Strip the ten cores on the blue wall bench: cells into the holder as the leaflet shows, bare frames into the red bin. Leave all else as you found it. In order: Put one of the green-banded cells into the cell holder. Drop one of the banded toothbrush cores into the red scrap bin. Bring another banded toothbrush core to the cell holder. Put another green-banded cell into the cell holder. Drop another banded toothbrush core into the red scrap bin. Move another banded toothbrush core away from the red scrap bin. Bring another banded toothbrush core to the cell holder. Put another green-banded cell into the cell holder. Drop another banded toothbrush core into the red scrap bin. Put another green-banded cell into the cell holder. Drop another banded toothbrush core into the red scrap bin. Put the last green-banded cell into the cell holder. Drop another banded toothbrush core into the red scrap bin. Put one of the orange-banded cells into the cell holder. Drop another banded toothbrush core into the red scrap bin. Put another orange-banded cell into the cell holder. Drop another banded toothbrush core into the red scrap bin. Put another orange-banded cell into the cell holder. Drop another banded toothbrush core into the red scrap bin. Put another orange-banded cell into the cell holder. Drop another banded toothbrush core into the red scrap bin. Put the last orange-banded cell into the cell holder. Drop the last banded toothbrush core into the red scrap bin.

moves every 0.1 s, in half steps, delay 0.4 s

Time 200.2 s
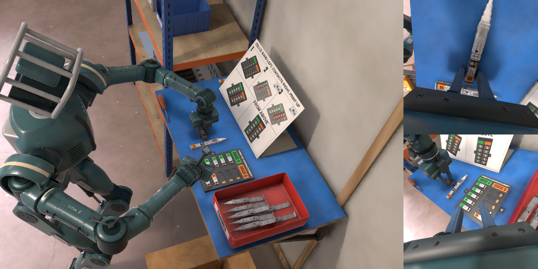C552 R522814461533565568590499457036e453770368 L520842518502600501593498536029e462800565

hold
hold
hold
hold
hold
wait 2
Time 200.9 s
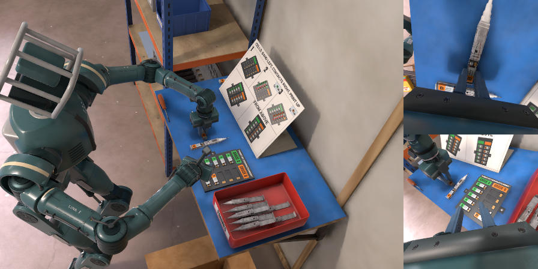C552 R522814461533565568590499457036e453770368 L520842518502600501593498536015e462800565

L500484500
L498470501
L499462498500508500500
L499466496501516502500
L500476494500526500500
L500488494500534500500
L502496493500538500500
L503496491500538500500
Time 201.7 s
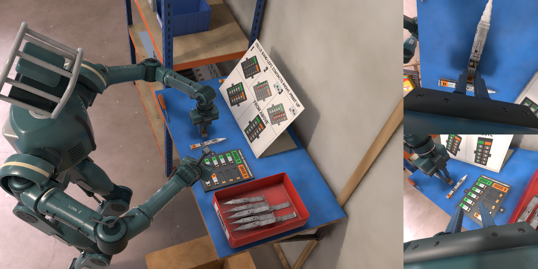C552 R522814461533565568590499457036e453770368 L520836518501600501595498532015e463797564

L503494491500536500500e508488498
L502494493500536500500
L503494495500538500500
L500496494500538500500
L501496491500536500500
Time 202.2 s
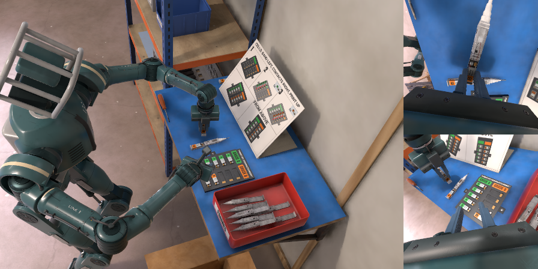C552 R522814461533565568590499457036e453770368 L520833515502600500600498501015e465796564

L501494491500536500500
L502492493500538500500
L502494493500538500500
L502494493500536500500
L502494493502536499500
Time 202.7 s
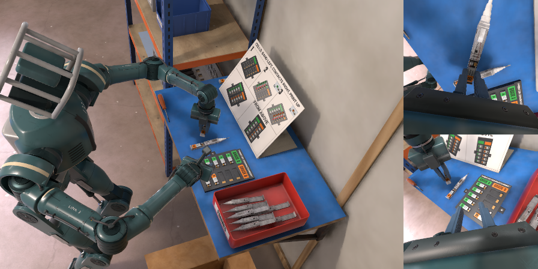C552 R522814461533565568590499457036e453770368 L521832514502600500594498467015e466794563

L502496493502538499500
L500496494500538500500
L500496494500536500500
L501494491500536500500
L501494491500536500500
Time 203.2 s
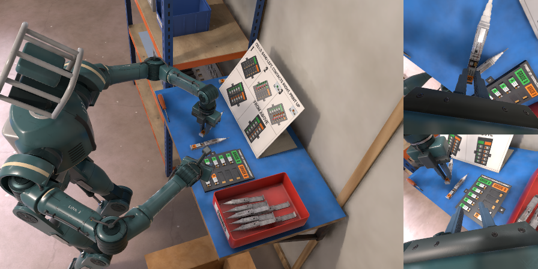C552 R522814461533565568590499457036e453770368 L521830512502600499579498439015e467793562

L504494493500538500500
L504496493500538500500
L501496491500536500500
L501498491500536500500
L501498491500538500500e504490499
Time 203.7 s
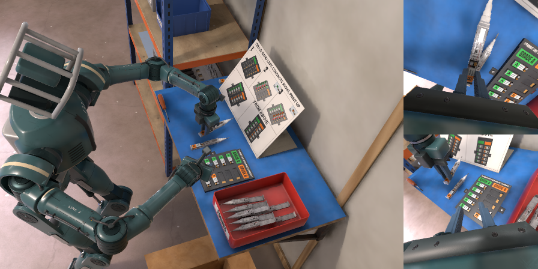C552 R522814461533565568590499457036e453770368 L521829510501600499551499414015e468792560

Re500494500 L501498491500538500500
L501496491500536500500
L499498490500536500500
L500500492500536500500
L501498491500538500500
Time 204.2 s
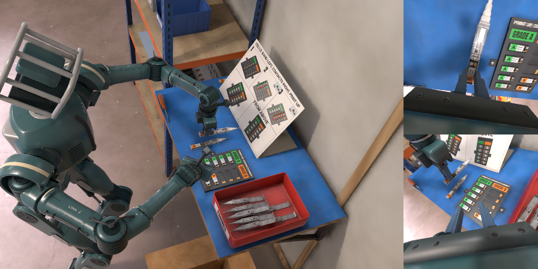C552 R522814461533565568590499457036e453770368 L522828508501600499518499402015e470790559

R500498500 L503498491500538500500
L503496491500538500500
L503496491500536500500
L501496491500536500500
L500498494500536500500
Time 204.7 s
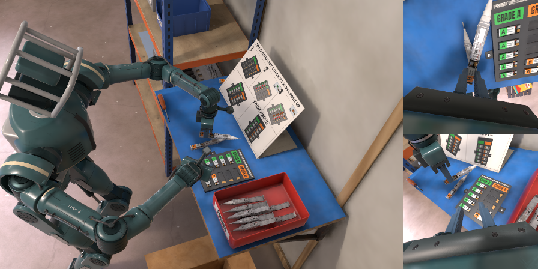C552 R522814461533565568590499457036e453770368 L522827506500600499487499401015e470789558

L500498494500538500500
L501498491500538500500
L503498491500536500500
L501498491500536500500
L501498491499536498500
